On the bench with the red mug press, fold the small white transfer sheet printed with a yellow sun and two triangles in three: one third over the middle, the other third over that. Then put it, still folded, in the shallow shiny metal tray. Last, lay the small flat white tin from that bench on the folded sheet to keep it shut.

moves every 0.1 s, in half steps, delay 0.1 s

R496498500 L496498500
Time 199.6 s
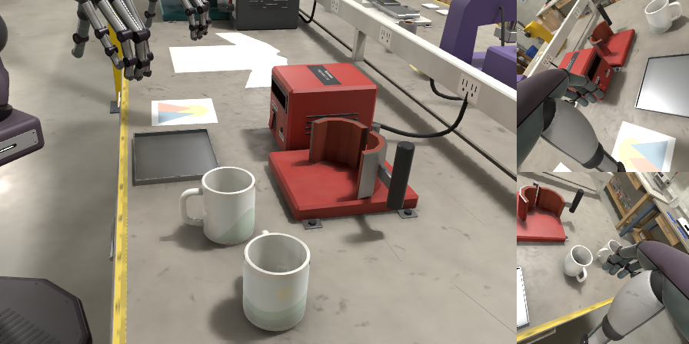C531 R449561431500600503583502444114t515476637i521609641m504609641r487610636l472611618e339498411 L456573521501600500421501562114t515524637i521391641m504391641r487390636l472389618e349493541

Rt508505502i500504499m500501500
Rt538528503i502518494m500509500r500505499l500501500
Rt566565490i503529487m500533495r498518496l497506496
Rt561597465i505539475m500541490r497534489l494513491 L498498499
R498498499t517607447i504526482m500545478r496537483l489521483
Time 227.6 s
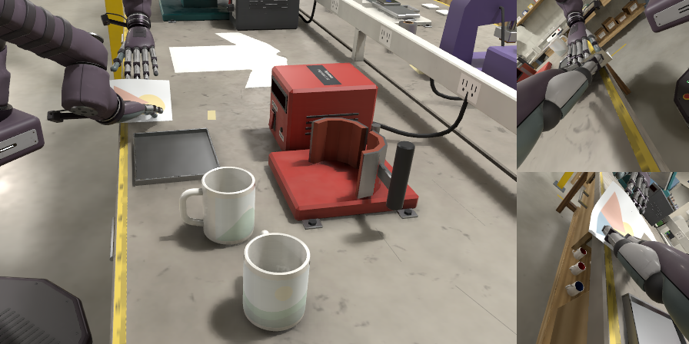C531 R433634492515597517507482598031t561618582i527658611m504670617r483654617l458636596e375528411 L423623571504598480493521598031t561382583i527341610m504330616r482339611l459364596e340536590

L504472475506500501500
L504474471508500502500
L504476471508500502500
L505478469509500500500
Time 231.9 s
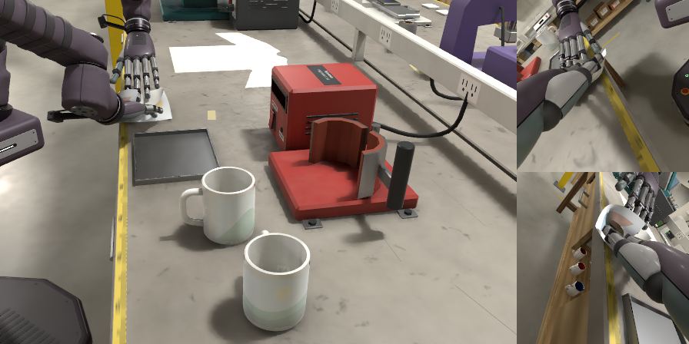C531 R433634492515597517507482598031t561618582i527658611m505670617r483654617l458636596e375528411 L426624557502599490492511599032t561382583i527340610m505330617r482340613l459364596e345527586

L499486497i502500500m502500500
L499480497504502500500i501500500r499501501
L498474499i500500501m501499500
L499470502m499499500r501499498
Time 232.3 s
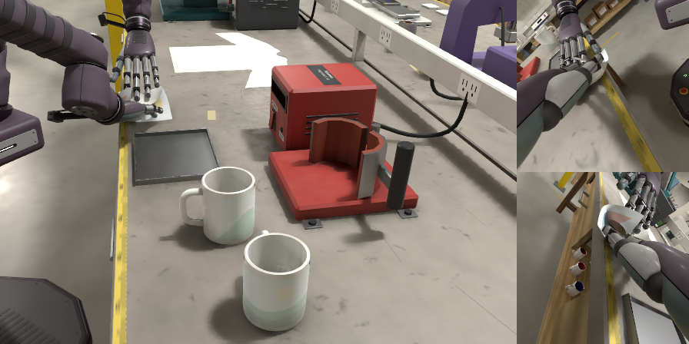C531 R433634492515597517507482598031t561618582i527658611m505670617r483654617l458636596e375528411 L426622557502600491492509599032t561382583i528340609m507330617r481341614l459364596e345525584

L496468507m498499499r501498498
L494472515497500501500i499500500r501498498
L493478521i499500500
L493486526494500499500m499500500
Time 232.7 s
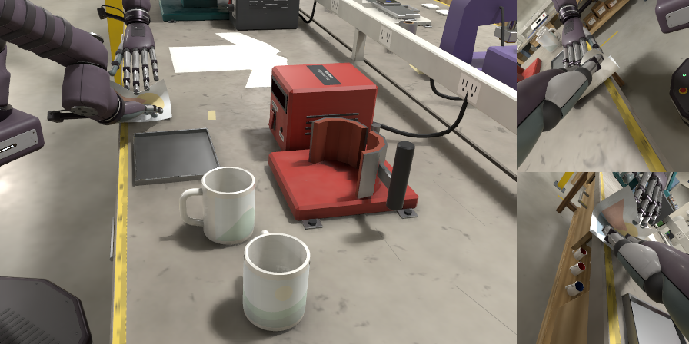C531 R433634492515597517507482598031t561618582i527658611m505670617r483654617l458636596e375528411 L426618558502600491493509599032t561382583i527340610m505329616r481339611l459364596e343524584

L494492524494500499500i500500499
L494498520
L496500516496500500500i500500499
L496500512
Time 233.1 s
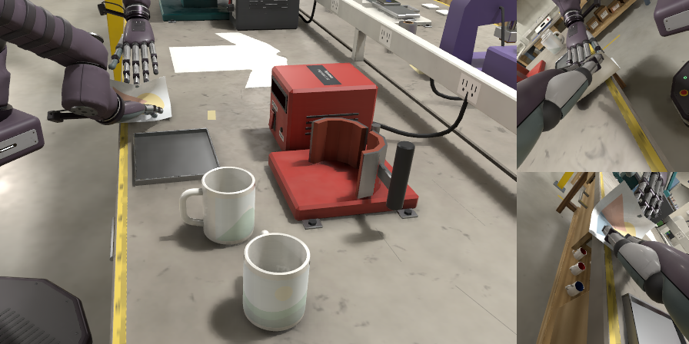C531 R433634492515597517507482598031t561618582i527658611m505670617r483654617l458636596e375528411 L425617562502599488493512599032t561382583i527340609m504329616r482339611l459364596e342527585

Li500500501
hold
hold
hold
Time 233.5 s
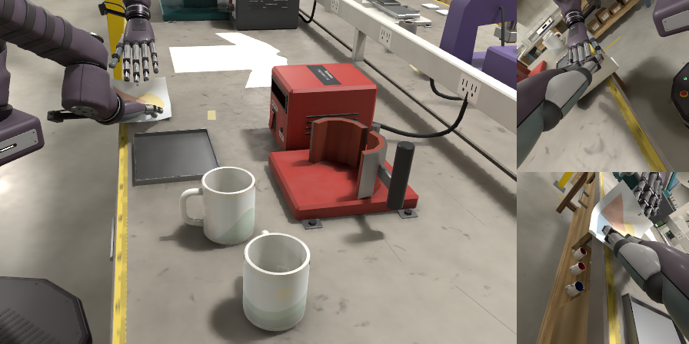C531 R433634492515597517507482598031t561618582i527658611m505670617r483654617l458636596e375528411 L425617563502599487493513599032t561382583i527340610m504329616r482339611l459364596e341527585

L498498499502502501500i500500499
L500496500504504502500
L503496499504506505500i500500499
L504494500508508506500
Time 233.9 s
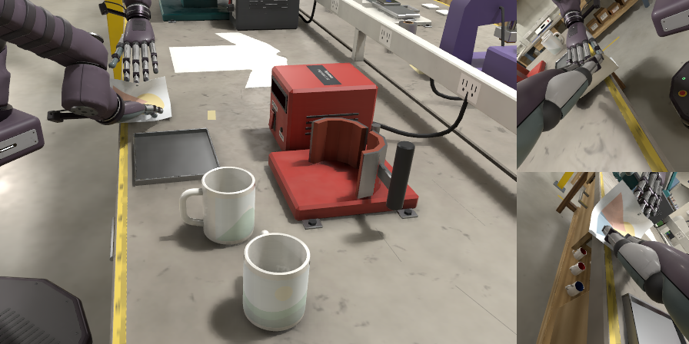C531 R433634492515597517507482598031t561618582i527658611m505670617r483654617l458636596e375528411 L425617563501599488494512599032t561382583i527341609m504329616r482339611l459364596e342527585

L504494500509512509500
L506492501512514511500
L506492501514516512500
L508490502514516512500
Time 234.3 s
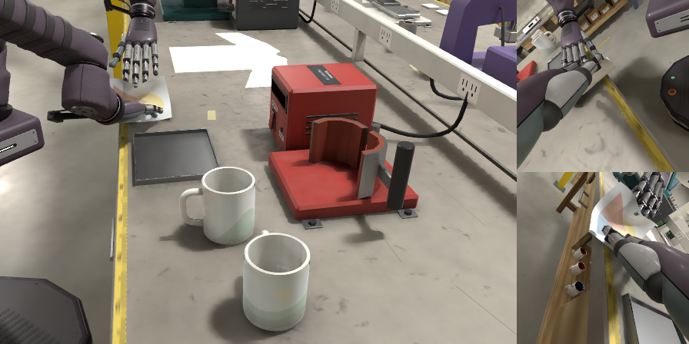C531 R433634492515597517507482598031t561618582i527658611m505670617r483654618l458636596e375528411 L426616564495600494500506600032t561382583i527341609m504329616r482339611l459364596e348524584

L509490500514516512500
L509490500513516514500
L509490500515516515500
L508490502515516515500
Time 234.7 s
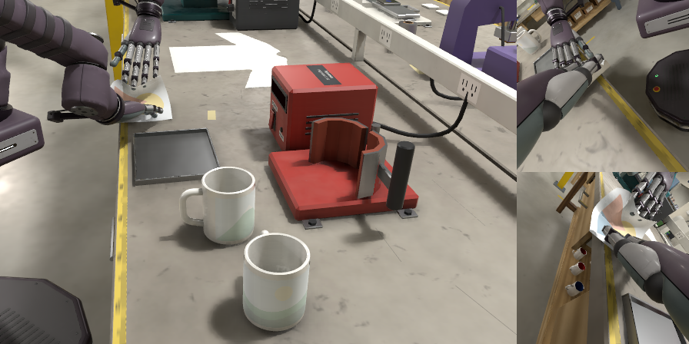C531 R433634492515597517507482598031t561618582i527658611m505670617r483654617l458636596e375528411 L427615564488599502509499600032t561382583i527341609m504329616r482339611l459364596e355522583

L508492502516516513500
L506492501514518512500
L506492501512516511500
L506492501511514510500
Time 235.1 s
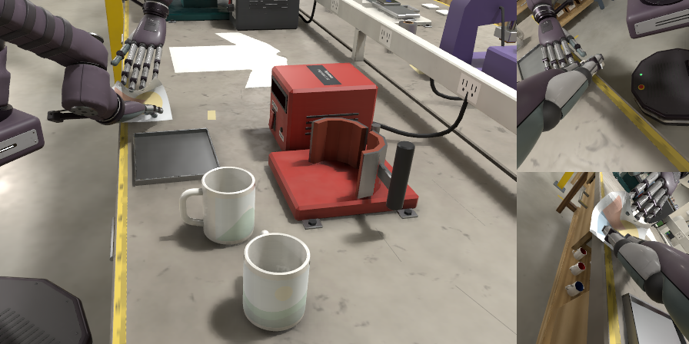C531 R433634492515597517507482598031t561618582i527658611m505670617r483654617l458636596e375528411 L429614565482598510518493598032t561382583i527341609m504329616r482339611l459364596e362520581

L504494500510510507500
L502496501508508506500
Lm501500500
hold
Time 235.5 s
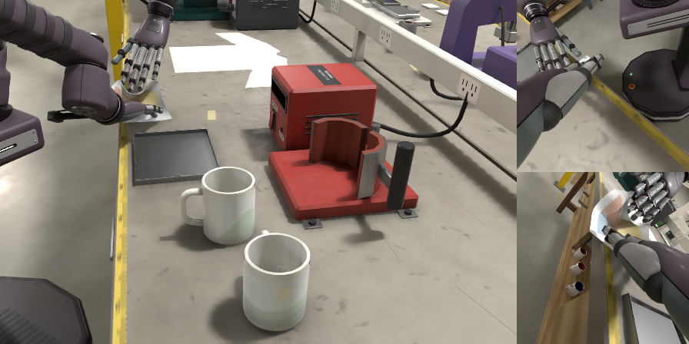C531 R433634492515597517507482598031t561618582i527658611m505670617r483654617l458636596e375528411 L429613565479597515523490597032t561382583i527341609m503329616r482338610l459364596e365519580

Lm502500500
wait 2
Lr499502502
L497500501r498502502
L496500503501498498500m502500499
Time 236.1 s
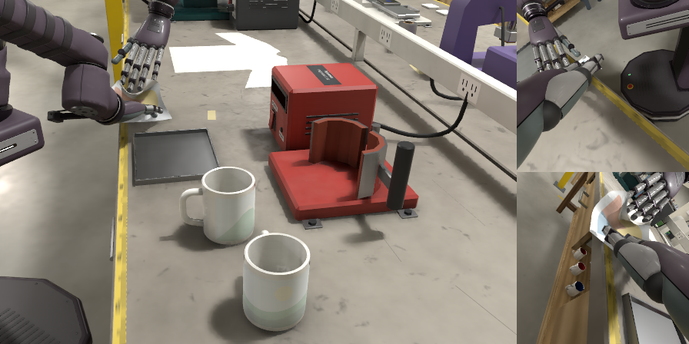C531 R433634492515597517507482598031t561618582i527658611m505670617r483654617l458636596e375528411 L429613566479597515523490597032t561382583i527341609m504329616r482338610l459364596e365519580

L495500506496496498500
L493500510493492496500
L489500512489488494500
L488504514485484490500m502500501
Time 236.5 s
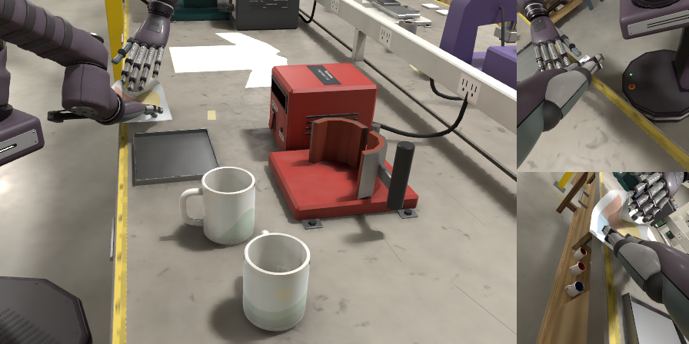C531 R433634492515597517507481598031t561618582i527658611m505670617r483654617l458636596e375528411 L429613567479597512520492598032t561382583i527341610m505329615r481339611l459364596e363520581

L485508515483482489500m500500501r501499500
L482510518482480486500m499500501r501499499
L483512516482480486500
L481514515483478484500
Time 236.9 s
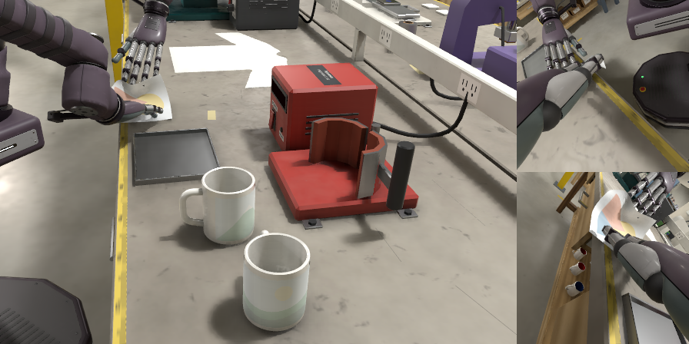C531 R433634492515597517507482598031t561618582i527658611m505670617r483654617l458636596e375528411 L428614568484599503512499599032t561382583i527341609m505329616r481338611l459364596e358522583

L481516510484478483500r500501501
L481520510487478482500r500501501
L481522510487480482500r500496495
L483526511486482484500
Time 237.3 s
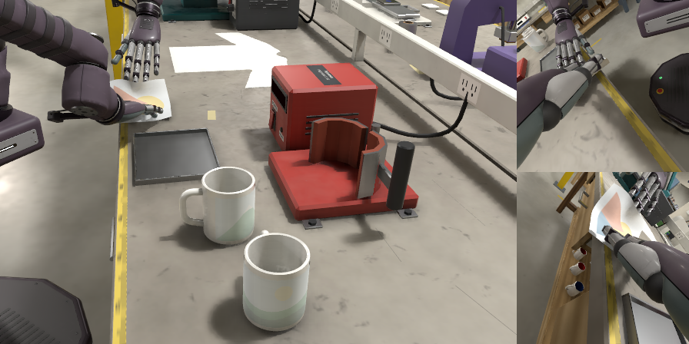C531 R433634492515597517507482598031t561618582i527658611m505670617r483654618l458636596e375528411 L425617570493600493499507600032t561382583i527341609m505329616r482345618l459364596e347527586

L485530512486486484500
L487534511487490486500
L491536513488494489500
L493538512488498493500
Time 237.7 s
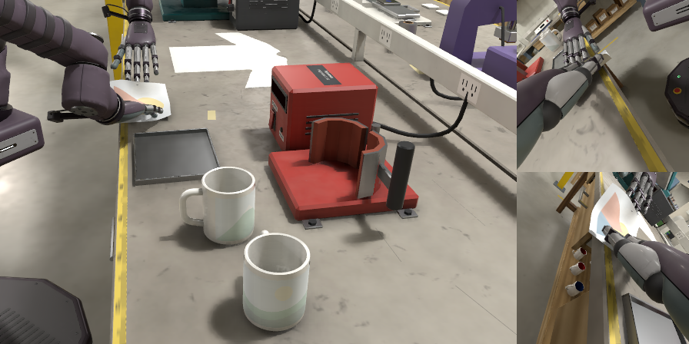C531 R433634492515597517507482598031t561618582i527658611m505670617r483654618l458636596e375528411 L423622572502599485493515599032t561382583i527341609m505329616r482342616l459364596e341533589

L498538512488500493500
L499540511488500496500
L498536508489500494500
L499532506491500495500e502536517
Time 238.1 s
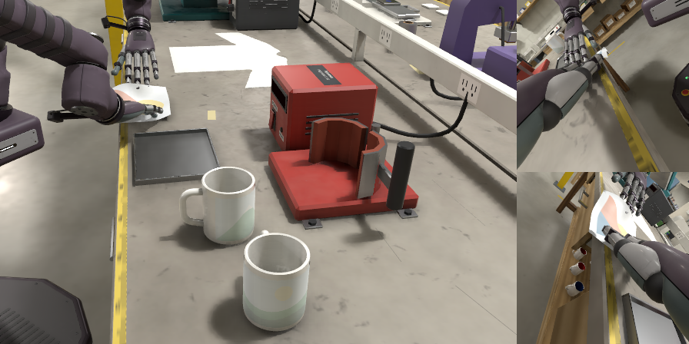C531 R433634492515597517507482598031t561618582i527658611m505670617r483654618l458636596e375528411 L423628574505598479493522597032t561382583i527341609m505329616r482342616l459364596e340540592

L497526505493500496500
L499522502495500497500
L499516502497500496500
hold
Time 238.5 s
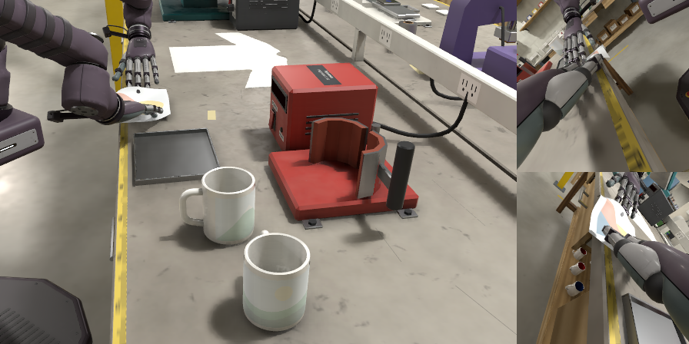C531 R433634492515597517507482598031t561618582i527658611m505670617r483654618l458636596e375528411 L423632574507597475494526596032t561382583i527341609m505329616r482342616l459364596e340544594

L500502500499500497500
L498500499
hold
hold
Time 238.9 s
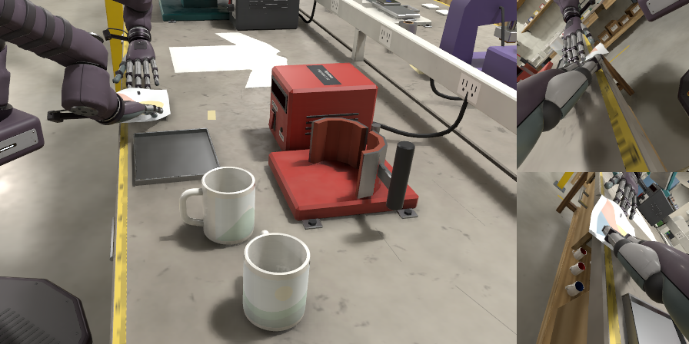C531 R433634492515597517507482598031t561618582i527658611m505670617r483654618l458636596e375528411 L423633574508596474494526596032t561382583i527341609m505329616r482342616l459364596e340545594

hold
hold
hold
hold
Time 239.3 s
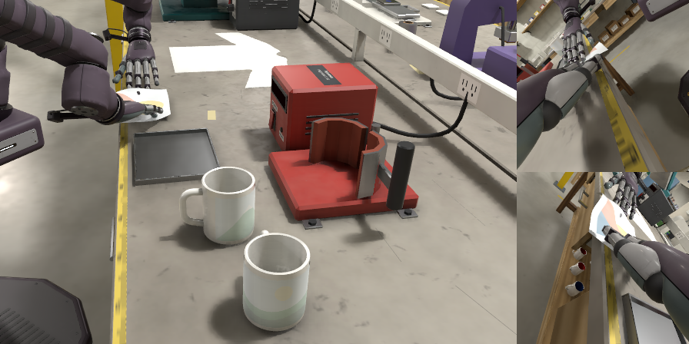C531 R433634492515597517507482598031t561618582i527658611m505670617r483654618l458636596e375528411 L423633574508596474494526596032t561382583i527341609m505329616r482342616l459364596e340545594

L499498502
L498498504
L498500508
L497502510
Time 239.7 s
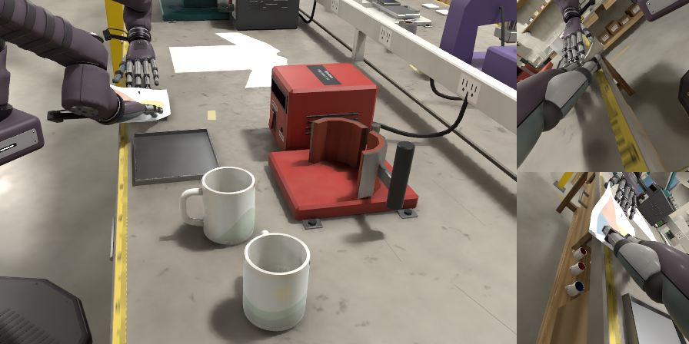C531 R433634492515597517507482598031t561618582i527658611m505670617r483654618l458636596e375528411 L423633575508596474494526596032t561382583i527341609m505329616r482342616l459364596e340545594

L496504512
L495502513
L495500513
L494498515
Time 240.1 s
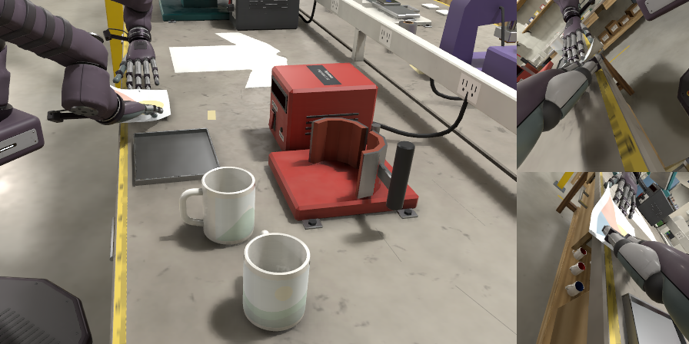C531 R433634492515597517507482598031t561618582i527658611m505670617r483654618l458636596e375528411 L423634577508596474494526596032t561382583i527341609m505329616r482342616l459364596e340546595

L494498515
L497498514
L497500514
L498500512
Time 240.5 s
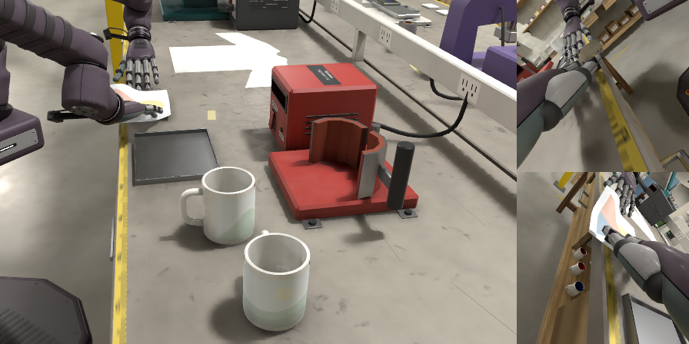C531 R433634492515597517507482598031t561618582i527658611m505670617r483654618l458636596e375528411 L422634579508596474494526596032t561382583i527341609m505329616r482342616l459364596e340547595

L497500514
L497500514
L498498512
L497498510
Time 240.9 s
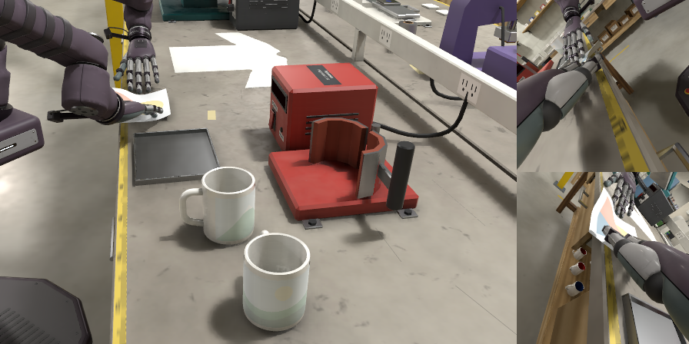C531 R433634492515597517507482598031t561618582i527658611m505670617r483654618l458636596e375528411 L422634581508596474494526596032t561382583i527341609m505329616r482342616l459364596e340548595

L498498508
L497498505
hold
hold
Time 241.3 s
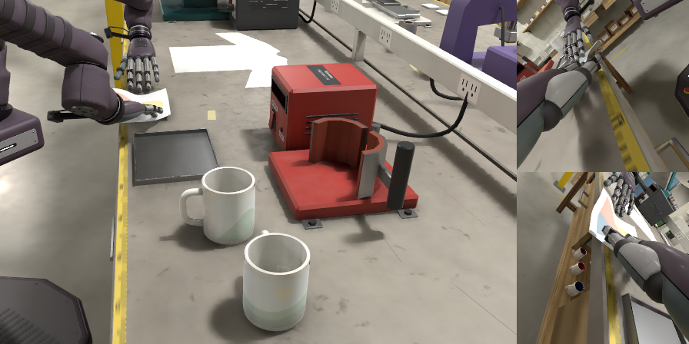C531 R433634492515597517507482598031t561618582i527658611m505670617r483654618l458636596e375528411 L422634583508596474494526596032t561382583i527341609m505329616r482342616l459364596e340548595

hold
Lt527513497
Lt528514497
Lt527515496
Lt524518494
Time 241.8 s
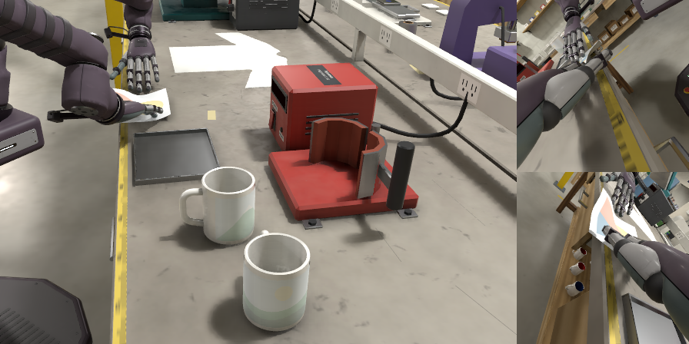C531 R433634492515597517507482598031t561618582i527658611m505670617r483654618l458636596e375528411 L422634583508596474494526596044t585394581i527341609m505329616r482342616l459364596e340548595

Lt523520493
Lt521521493
Lt516519493
Lt515520493
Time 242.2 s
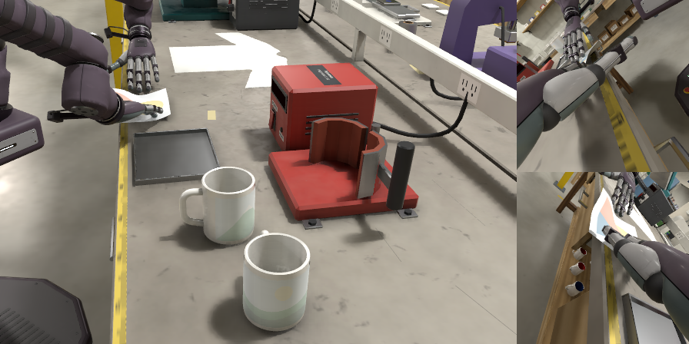C531 R433634492515597517507482598031t561618582i527658611m505670617r483654618l458636596e375528411 L422634583508596474494526596067t612417573i527341609m505329616r482342616l459364596e340548595

Lt514521491
Lt513521489
L498498499t511523489
Lt510525488
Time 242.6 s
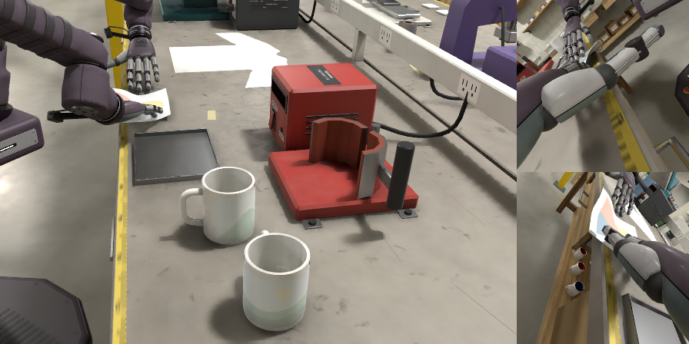C531 R433634492515597517507482598031t561618582i527658611m505670617r483654618l458636596e375528411 L422634583508596474494526596092t630442561i527341609m505329616r482342616l459364596e340548595

Lt508526487
Lt506527486
R497504496 L498496499t503529487
R497496496 L498488499t500529487
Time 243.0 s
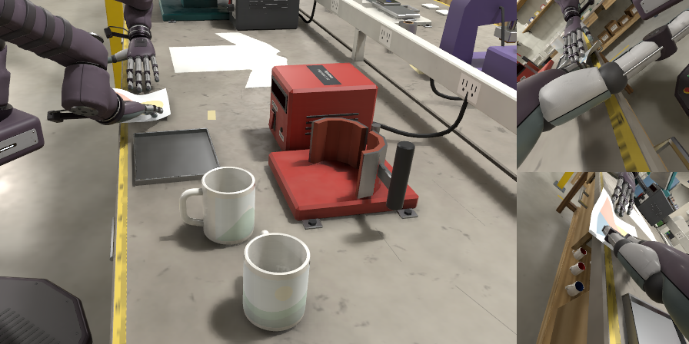C531 R433634492515597517507482598031t561618582i527658611m505670617r483654618l458636596e375528411 L422634583508596474494526596114t640475545i527341609m505329616r482342616l459364596e340548595

R495486497 L497478496t498522490
R490472497495498502500 L497464494500498500500t498513494
R482462500497496501500 L496454486
R461464506503492504500 L497444471500496500500
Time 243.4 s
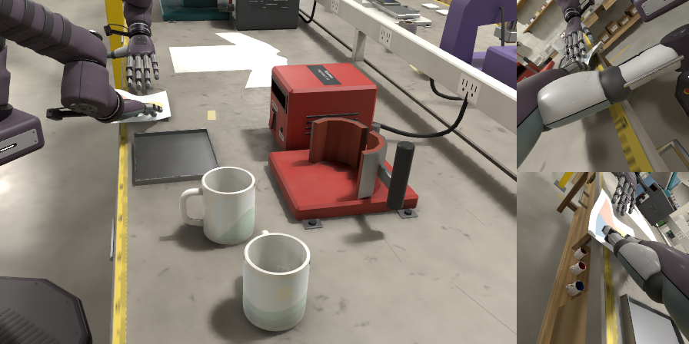C531 R433632491514598516507483598028t561618582i527656614m505667621r483654618l458636596e374527411 L422631583508596474494526596114t639501533i527341609m505329616r482342616l459364596e339546595

R442472512511488506500 L501438455497496501500
R505506496500502500500m500500501 L498508504500500500500
hold
L497538528
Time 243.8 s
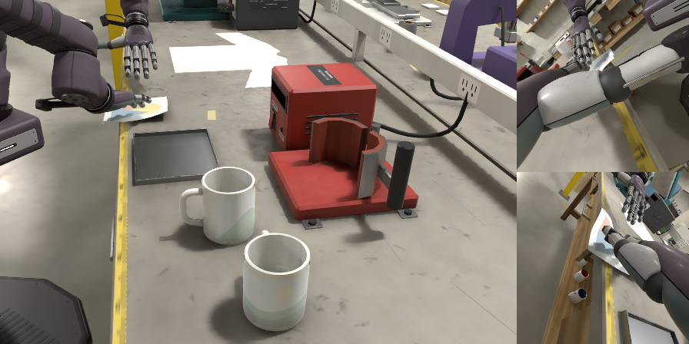C531 R427628492512597519504480598027t561618582i527656614m506665623r483654618l458636596e371524409 L422624578509596474492526596114t639503533i527341609m505329616r482342616l459364596e337541592

hold
R502500496
Ri500504496m498505494r499506494
hold
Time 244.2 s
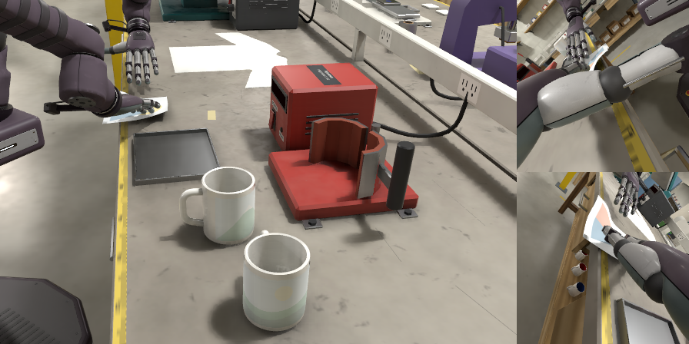C531 R432630491514598516507483598027t561618582i527656614m506665624r483654618l458636596e373525411 L422629582508596474493526596114t639503533i527341609m505329616r482342616l459364596e338545594

Rm499505494r499506495
Rr500502498
hold
hold
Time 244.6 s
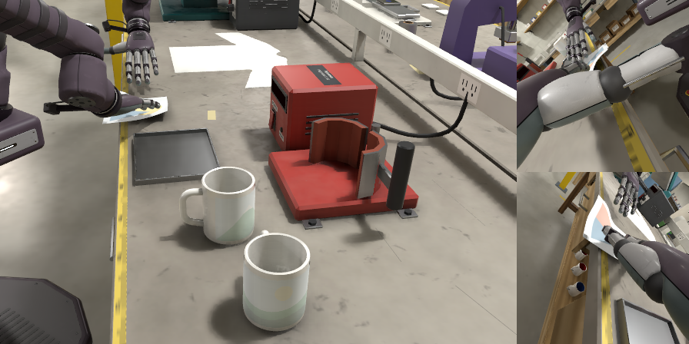C531 R432630491514598516507483598032t561618582i527660610m504670617r482661612l458636596e373525411 L422629582508596474493526596114t639503533i527341609m505329616r482342616l459364596e338545594

hold
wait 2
R491496500502498501500 L501492494
R483492502504496502500 L502486488
R471488503505494503500 L505476478
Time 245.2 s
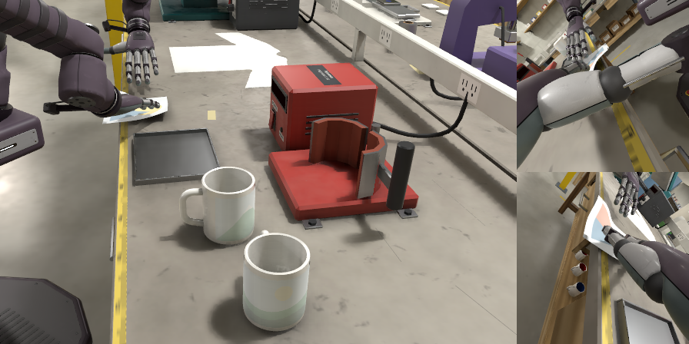C531 R431630491514598516506483598032t561618582i527660610m504670617r482661611l458636596e373525411 L422629582508596474493526596114t639503533i527341609m505329616r482342616l459364596e338545594

R461486505510492503500 L507468470498500499500
R448482509513488505500 L510462460
R438480515515486506500 L510456451496500498500
R432480518516486508500 L510456442496500500500
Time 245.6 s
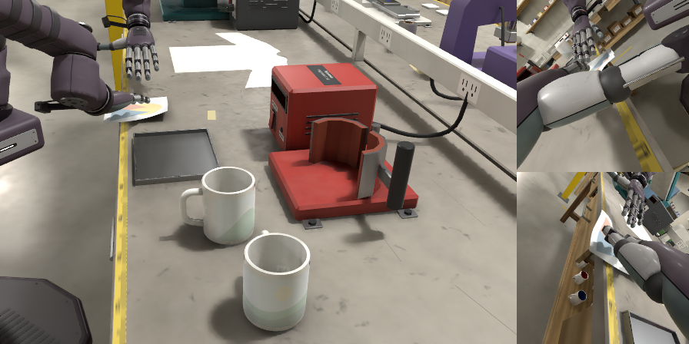C531 R424628493510597523501477597032t561618582i527660610m504670617r482661611l458636596e371526406 L423623576509596474493527596114t639503533i527341609m505329616r482342616l459364596e338541592

R427486523516488508500 L511456436496500500500
R425492526516488508500 L511464431494500499500
R426496529517488511500 L512470430
R427500532515488510500 L513474428494500499500
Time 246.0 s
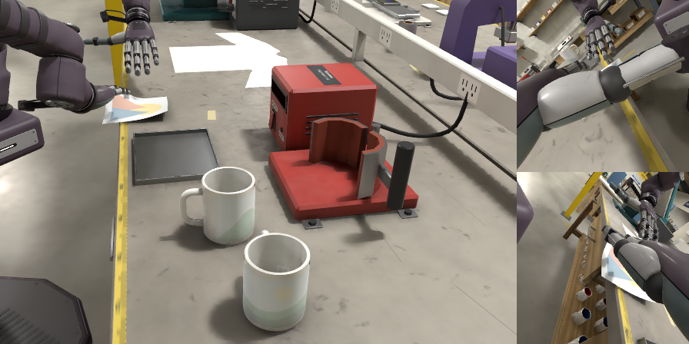C531 R413626497505595531496469595032t561618582i527660610m504670617r482661611l458636596e371528400 L425618567509595471493529595114t639503533i527341609m505329616r482342616l459364596e338537591

R430500534515490510500 L511476427494500499500
R432502539515490510500 L512478425494502499500
R435502543513492509500e515530492 L510480424495502497500
R440504541511492508500 L510484429495502497500
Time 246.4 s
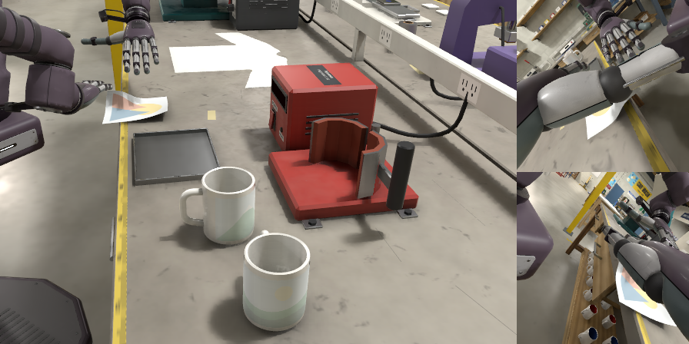C531 R403626503498592538493462592032t561618582i527660610m504670617r482661611l458636596e372532397 L427614555509595469494532595114t639503533i527341609m505329616r482342616l459364596e339535590

R448504538511494506500 L508488437
R459504531509496505500 L505492451
R469502524507498504500 L504494462496500500500
L503496477
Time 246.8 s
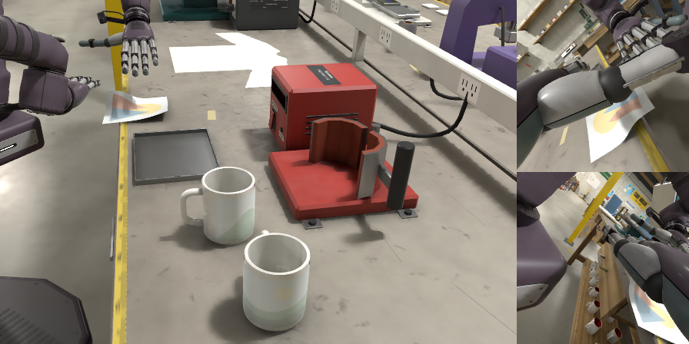C531 R396627508494590542492457590032t561618582i527660610m504670617r482661611l458636596e374536397 L429613547509594467494533594114t639503533i527341609m505329616r482342616l459364596e340534589

hold
hold
hold
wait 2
R498508499e501506507 L498508499e502504496
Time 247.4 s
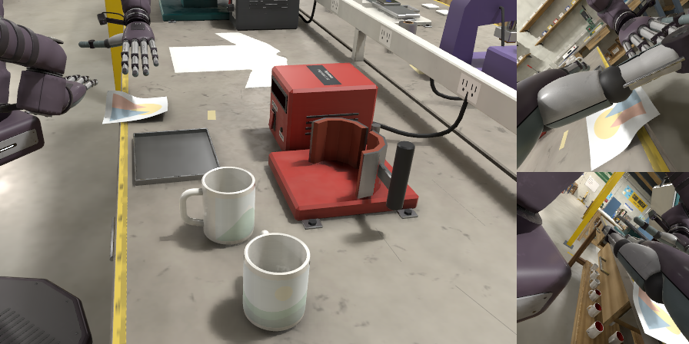C531 R395627509493590543492456590032t561618582i527660610m504670617r482661611l458636596e375537397 L429613545509594466494535594114t639503533i527341609m505329616r482342616l459364596e341535590

R498524499e501520507 L498522499e502520496
R498544499e502540505 L498542499e503540499
R498560499e505558503 L498560499e504556502
R498566499e506566501 L498566499e503562504
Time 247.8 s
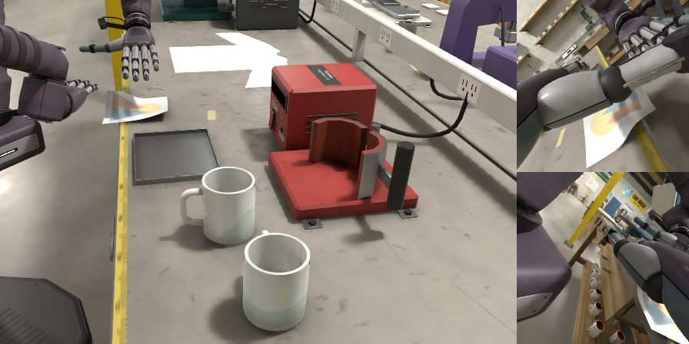C531 R395631509493590543492456590032t561618582i527660610m504670617r482661611l458636596e375539397 L429617545509594466494535594114t639503533i527341609m505329616r482342616l459364596e341537589

R498564499e504566500 L498566499e503562504
R498560499e504562502 L498560499e502560501
R498556499e501558503 L498556499e500558500
R498550499e498554504 L498550499e499556497
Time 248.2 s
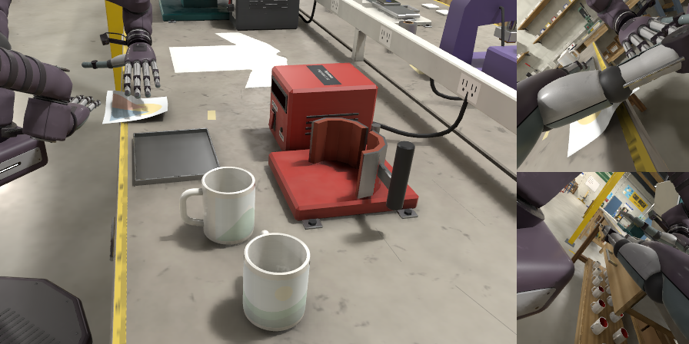C531 R395642509493590543492456590032t561618582i527660610m504670617r482661611l458636596e375551397 L429628545509593466494535594114t639503533i527341609m505329616r482342616l459364596e341548590

R498536499e495542502 L498536499e496546495
hold
hold
R498502499
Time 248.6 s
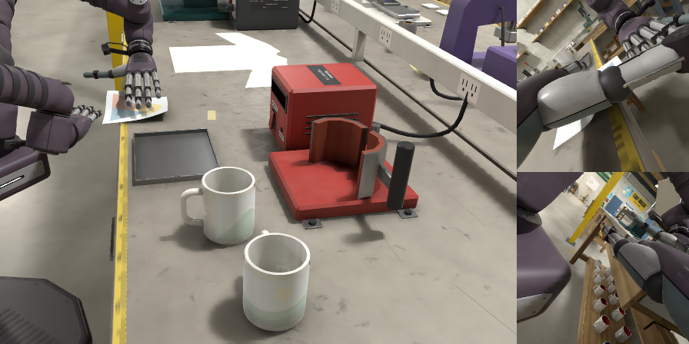C531 R395647509493590543492456590032t561618582i527660610m504670617r482661611l458636596e375556397 L429633545510594466494535594114t639503533i527341609m505329616r482342616l459364596e341554589

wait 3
L497500496
L497502496
L497506494
L497508494
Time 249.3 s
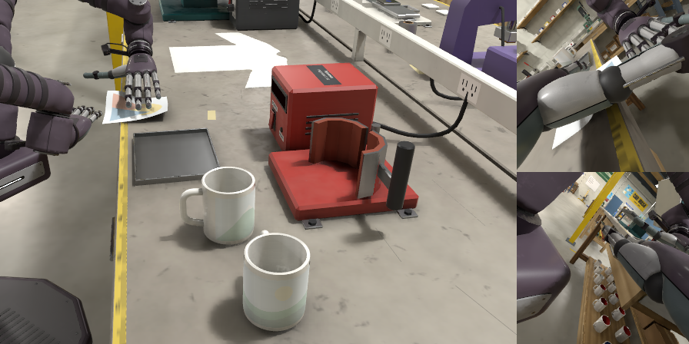C531 R395647509493590543492456590032t561618582i527660610m504670617r482661611l458636596e375557397 L429633545509594466494535594114t639503533i527341609m505329616r482342616l459364596e341554589

L497508494
L497508494
L498510495501500498500
L497510496
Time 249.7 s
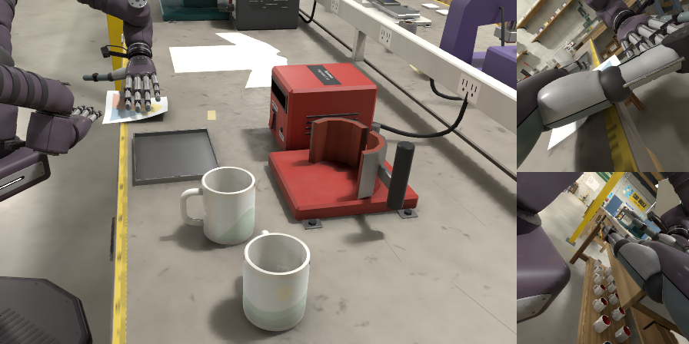C531 R395647510493590543492456590032t561618582i527660610m504670617r482661611l458636596e375557397 L429634544509594466494535594114t639503533i527341609m505329616r482342616l459364596e341554590

L497510496
L497510496
L497510496
L497510496
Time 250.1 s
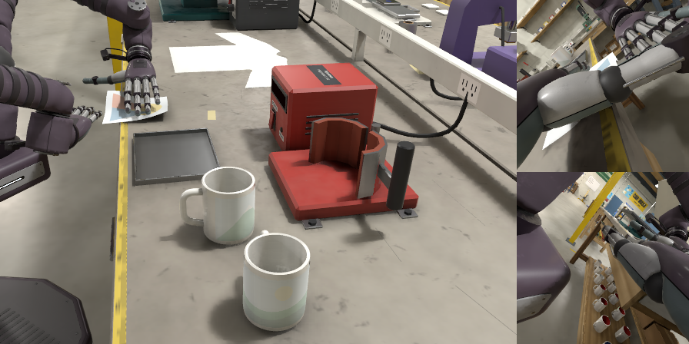C531 R395647510493590543492456590032t561618582i527660610m504670617r482661611l458636596e375557397 L429636544510594466494535594114t639503533i527341609m505329616r482342616l459364596e341555590

L496510498
L498510499
L498512499
L500510500
